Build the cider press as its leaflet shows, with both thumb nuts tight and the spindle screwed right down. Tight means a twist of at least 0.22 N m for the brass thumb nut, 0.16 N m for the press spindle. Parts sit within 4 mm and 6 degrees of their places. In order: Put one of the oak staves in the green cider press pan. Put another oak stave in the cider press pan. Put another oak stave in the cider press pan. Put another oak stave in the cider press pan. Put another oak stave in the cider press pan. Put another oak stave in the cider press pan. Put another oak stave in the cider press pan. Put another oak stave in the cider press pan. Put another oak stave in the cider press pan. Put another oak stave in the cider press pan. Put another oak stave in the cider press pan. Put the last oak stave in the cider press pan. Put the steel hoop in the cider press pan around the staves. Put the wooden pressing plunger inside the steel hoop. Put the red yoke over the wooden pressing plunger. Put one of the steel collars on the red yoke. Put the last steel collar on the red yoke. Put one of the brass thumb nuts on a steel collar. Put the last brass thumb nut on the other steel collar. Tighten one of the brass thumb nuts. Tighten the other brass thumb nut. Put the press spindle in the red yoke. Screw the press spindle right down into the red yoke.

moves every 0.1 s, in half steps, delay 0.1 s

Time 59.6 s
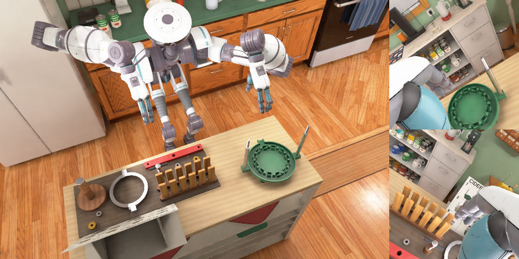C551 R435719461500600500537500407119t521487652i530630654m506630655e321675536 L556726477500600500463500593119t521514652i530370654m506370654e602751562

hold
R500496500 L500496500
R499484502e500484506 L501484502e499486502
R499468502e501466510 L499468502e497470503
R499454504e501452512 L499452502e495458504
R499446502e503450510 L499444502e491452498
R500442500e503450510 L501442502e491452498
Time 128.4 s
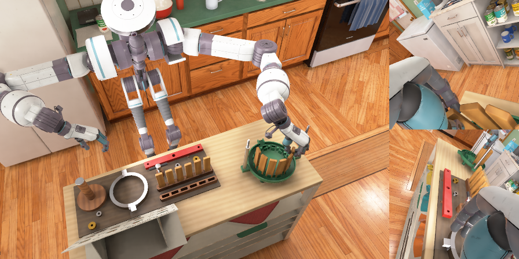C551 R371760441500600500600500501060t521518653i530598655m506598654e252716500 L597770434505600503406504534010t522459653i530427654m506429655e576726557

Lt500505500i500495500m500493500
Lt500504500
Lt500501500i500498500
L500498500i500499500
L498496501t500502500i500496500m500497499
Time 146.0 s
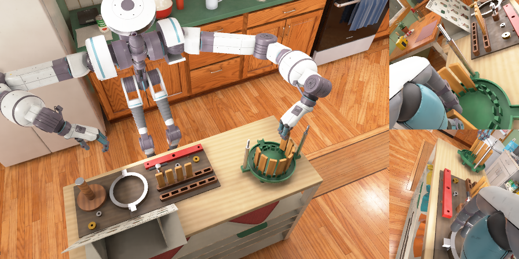C551 R371760441500600500600500501060t521518653i530598655m506598654e252716500 L590761455498600499572502569007t521456653i529429655m506428654e579727574

L500508500t501487496i500510496
L500508500
L500508500
L501510502
L501512502
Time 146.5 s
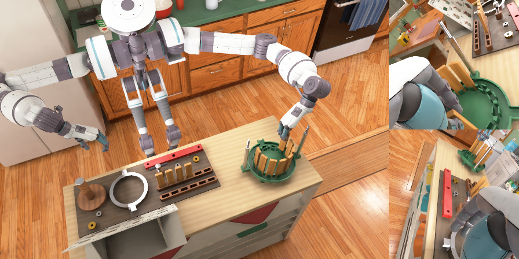C551 R371760441500600500600500501060t521518653i530598655m506598654e252716500 L590763455498600500570502571007t521456653i530430655m506428654e579728575

L501516502
L500520500
L500522500
L500522500
L500520500
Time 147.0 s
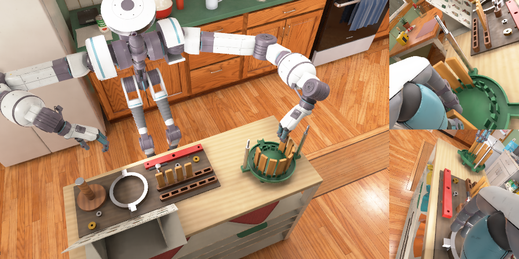C551 R371760441500600500600500501060t521518653i530598655m506598654e252716500 L590767455498600500570502571007t521456653i530430655m506428654e579729575

hold
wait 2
L500504500t501490497i500507498m500503499
Lt500497499i500502499m500501499
Lt500501500i500499500m500499500
hold
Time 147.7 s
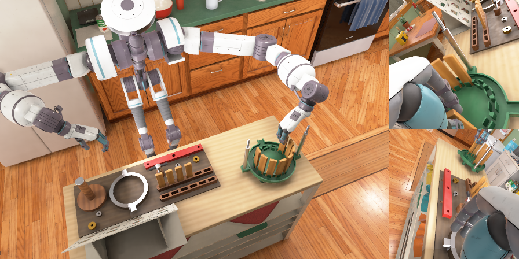C551 R371760441500600500600500501060t521518653i530598655m506598654e252716500 L590769455498600499571502571009t521457653i530429655m506428654e579730576

Lt500501500i500499500m500499500
L500500500i500499500m500499500
Lt500503500i500497500m500497500
Lt500504500i500496500m500496500
hold
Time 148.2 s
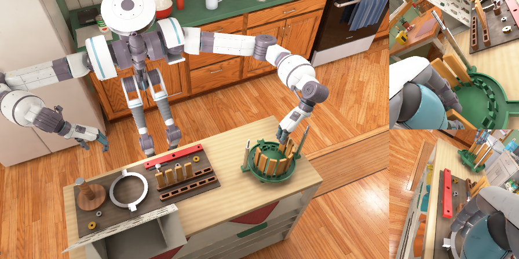C551 R371760441500600500600500501060t521518653i530598655m506598654e252716500 L590770455498600500571502571014t521460653i530426655m506425654e579730576

Lt501501500i500497500
Lt501500500i500498500m500499500
L500496500t501503500i500495500m500496500
L502488499i500496500
L502460499e501482496
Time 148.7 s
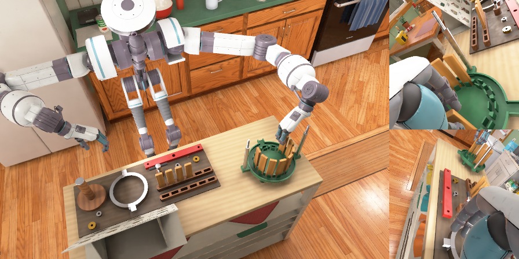C551 R371760441500600500600500501060t521518653i530598655m506598654e252716500 L590769455498600500570502571022t521463653i530421655m506421654e579730576

L496434499500496500500e501476498
L478426502500488500500e503474512
L456444505500478500500e504482534
L423470508500472500500e505486551
L397494510500470500500
